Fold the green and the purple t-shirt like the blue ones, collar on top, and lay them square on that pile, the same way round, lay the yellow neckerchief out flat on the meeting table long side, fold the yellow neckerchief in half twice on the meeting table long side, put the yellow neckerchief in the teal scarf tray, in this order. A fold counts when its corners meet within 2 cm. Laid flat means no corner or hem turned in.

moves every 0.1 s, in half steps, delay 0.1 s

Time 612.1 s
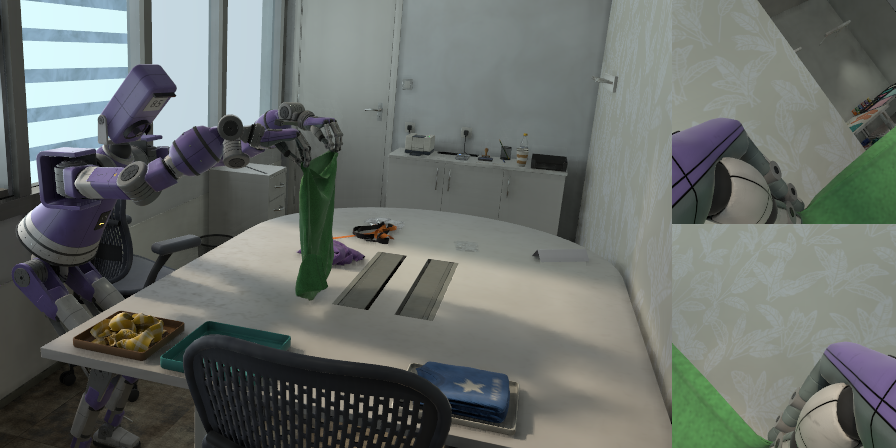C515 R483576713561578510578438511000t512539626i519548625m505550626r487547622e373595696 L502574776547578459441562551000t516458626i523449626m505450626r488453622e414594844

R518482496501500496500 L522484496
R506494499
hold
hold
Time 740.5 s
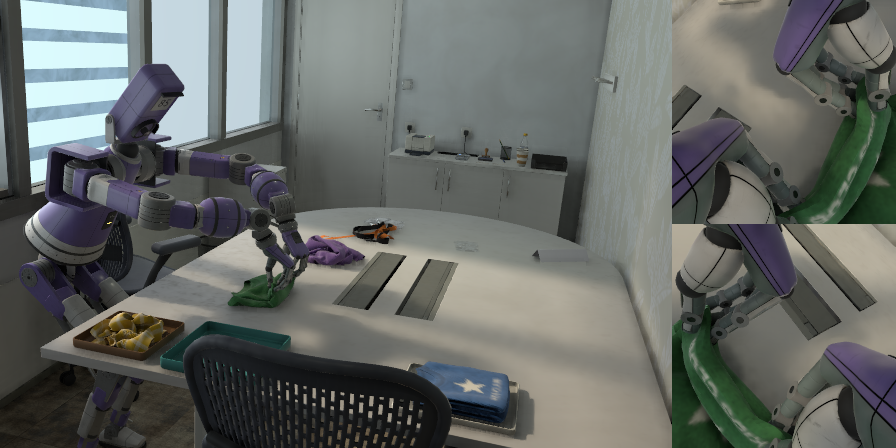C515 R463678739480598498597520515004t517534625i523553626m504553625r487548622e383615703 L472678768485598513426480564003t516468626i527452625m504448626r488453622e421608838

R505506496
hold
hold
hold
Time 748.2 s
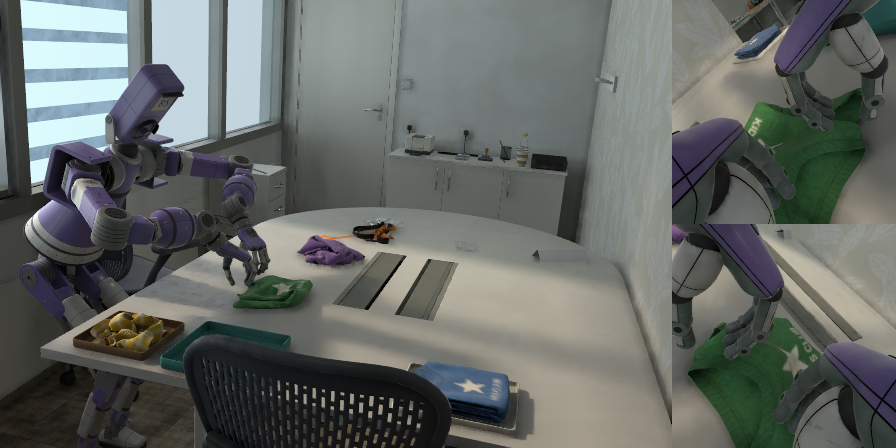C515 R434678744508600502597492524027t515526624i521568625m504568625r488568622e359623679 L440678771506600494429508569027t515474625i521432625m504432625r487432621e414614865

R510522500 L504522501
R510528500 L506528499
R507532500 L504530498
R503532502 L501532498
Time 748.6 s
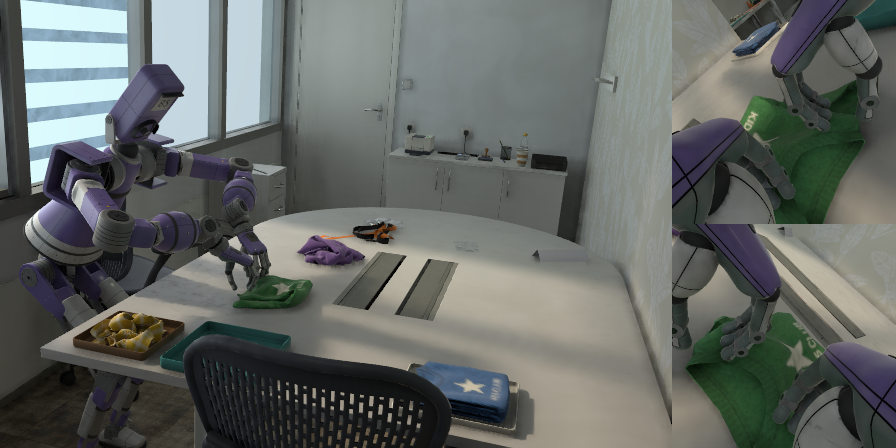C515 R436681744508600502597492524027t515526624i521568625m504568625r488568622e360625681 L441682771506600494429508570027t515474625i521432625m504432625r487432621e414617865

R500528500e502508504 L500526500
R501522498 L500522500
hold
L500506500
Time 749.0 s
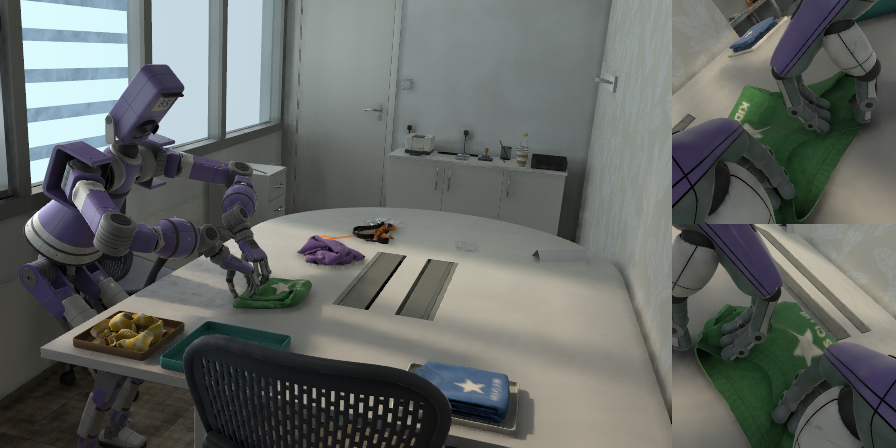C515 R437688744508600502597492524027t515526624i521568625m504567625r488568622e360627682 L441688771506600494429509570027t515474625i521432625m504432625r487432621e413620864

Rm500501501
Lm500499501
hold
Rt500503500i500498500m500498500r500498500 Lt500496500i500502500m500501501r500502500
Rt500505500i500496500m500496500r500495500 Lt500494500i500504500m500504501r500505500
Ri500496500m500496500
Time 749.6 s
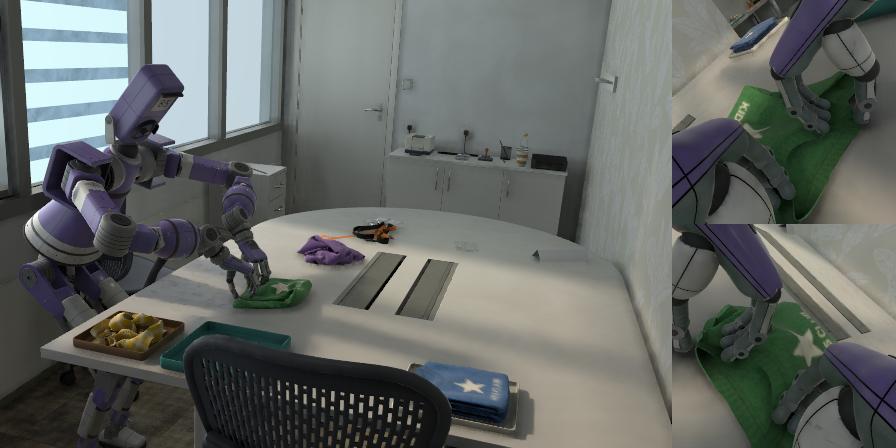C515 R437688744509600502597491524024t515527624i521567625m504566625r488567621e360627682 L441688771506600493429509569024t515473625i521433625m504433625r487433621e413621864

Rt500504500i500495500m500496500r500495500 Lt500495499i500504500m500504500r500505500
Rt500504500i500495500m500496500r500495500 Lt500495500i500504500m500504500r500505500
Rt500504500i500495500m500496501r500495500 Li500504500m500504500r500505500
Rt500504500i500495500m500496501r500495500 Lt500497500i500504500m500504501r500505500
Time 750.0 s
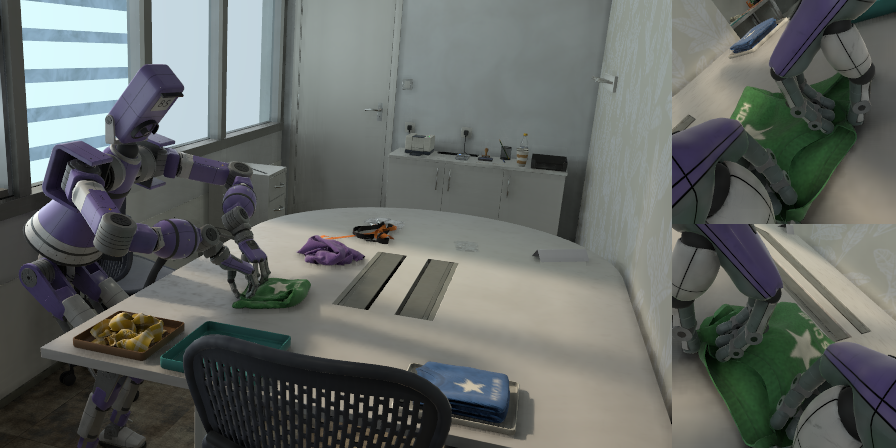C515 R437688744509600502597491524015t515532624i521562625m504562625r488561622e360627682 L442688771506600493429509570014t515467624i521438625m504438625r487438622e413621864

Rt500504500i500495500m500496500r500495500 Lt499495500i500504500m500503501r500505500
R498506499t500504500i500494500m500495500r500495500 Li500504500m500504501r500505500
Rt500504500i500494500m500496500r500495500 Lt500495500i500504500m500505500r500505500
Rt499505500i500493499m500496500r500495500 Lt500494500i500505500m500505500r500506500
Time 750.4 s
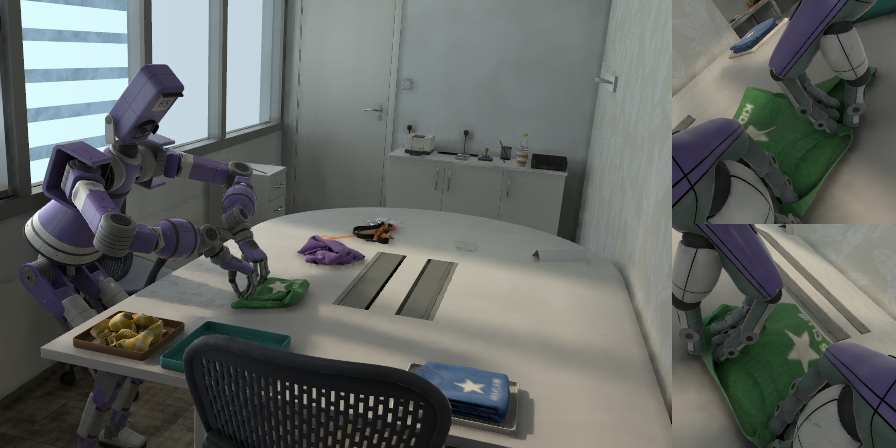C515 R437688744509600502597491524004t516536625i521555626m504556625r488554622e360627682 L442688771506600493429509570004t515462625i521443625m504443625r487445622e413621864

Rt499506499i500493498m500495500r500495500 Lt500493500i500505500m500499500r500506500
Rt499507499i500493498r500495500 Lt500493499i500506500r500505500
Rt500503499m500495500 Lt500492499i500507499m500499500
Ri499498499m500495500r500497499 Lt501496498i499506498r500500499
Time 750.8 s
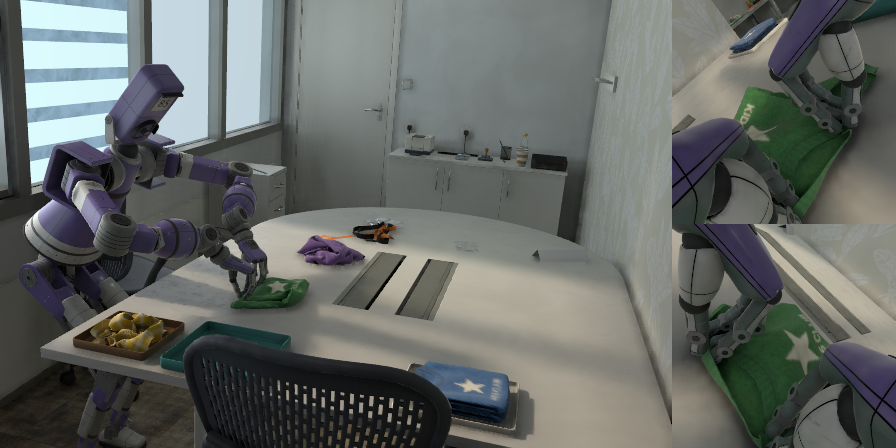C515 R437688745509600502597491524000t515537625i522552626m504552625r488550622e360627682 L441688771506600493429509570000t514459626i522445627m504443625r487451622e413621864

Rt500512497i498494498m500498499 Lt502486496i498510497m500504500r500501500
R497506498t501521493i498490496m501497497 L499506502t503477492i498514495m501507499r500501500
R494502498t502528489i498485494m501495497 L496502502502500501500t504470488i498517493m501508497
R491498499499498504500t502528488i498484493m501493496 L492498504503502502500t504470488
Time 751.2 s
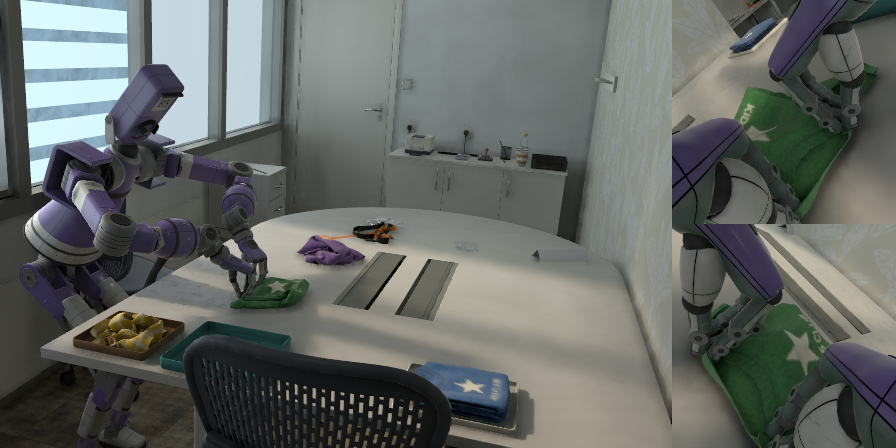C515 R437688745508600502597491524000t515538625i521552626m504551625r488547621e360627682 L441688771506600494429509570000t514458626i522448626m504445625r487453622e413621864

R487490501 L489492505503502502500m500507497
R483486503499498504500t504527489m500493497 L488486504502502504500
R484484506499498504500 L485484504504504505500
R487486505499496504500 L485486504e503480500
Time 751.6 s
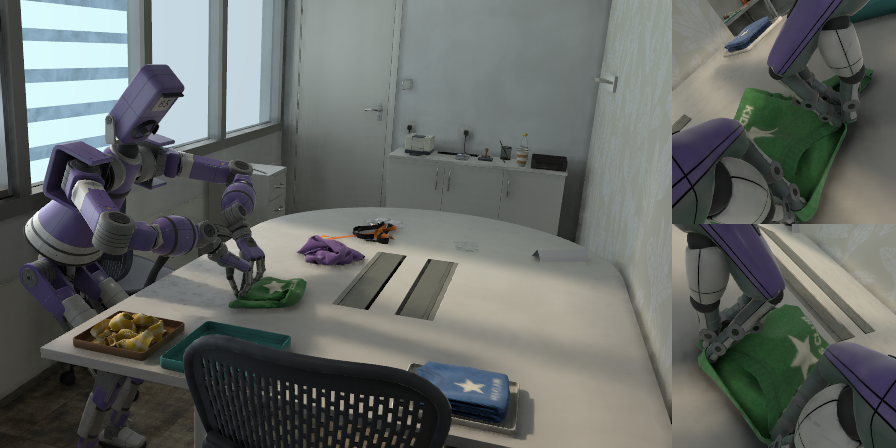C515 R434686745506600502597494525000t513538625i516552626m504551625r488547621e360626681 L439686772504600495430506571000t514451624i526450626m504447625r487453622e413619864

R489488505498496503500 L490488503503502502500e503484500
R492492501 Le502492497
L498498499m501506497
L498498499
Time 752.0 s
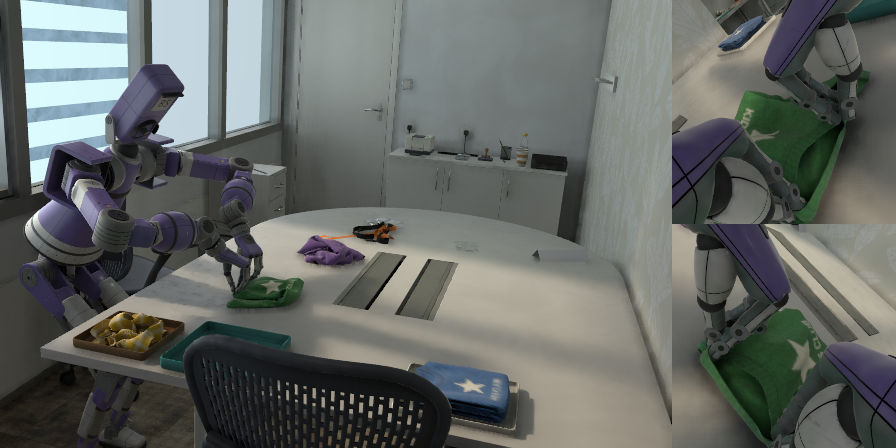C515 R432683746504600501596496527000t513539625i517553626m503550625r488547621e360624680 L437684773502600498431503572000t514450624i526451625m504447625r487453622e414616864

R500500500
hold
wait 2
R487500505500498503500 L487500505502502501500
R470500511499496504500 L471500509503504502500
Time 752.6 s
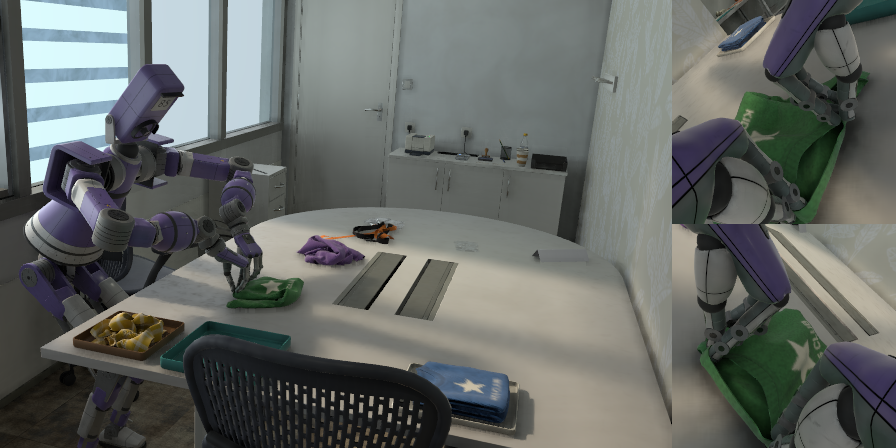C515 R432683746504600501596496527000t513539625i517553626m503550625r488547621e360624680 L437684772502600498431503572000t514450624i526451625m504447625r487453622e414616864

R454498514497496508500 L456500513505506503500
R442498516496494509500 L448500515507508505500
R438498518497492508500e491492491 L442498516507510507500
R438500518497492508500 L442498516507510507500
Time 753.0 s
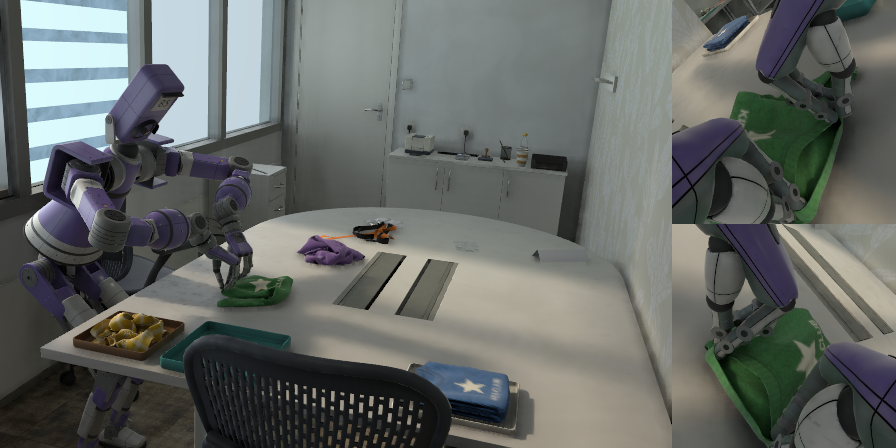C515 R420683749498600499595502532000t513539625i517553626m503550625r488547621e358624679 L426684776499600502435498576000t514450624i526451625m504447625r487453622e413616867

R442502516496492509500 L442498516508510506500e499490504
R441502514497492510500 L441498514508510506500e500490503
R440502516497494510500 L441498514508508506500e500496500
R436500518496494509500 L438498515507508507500e499498502
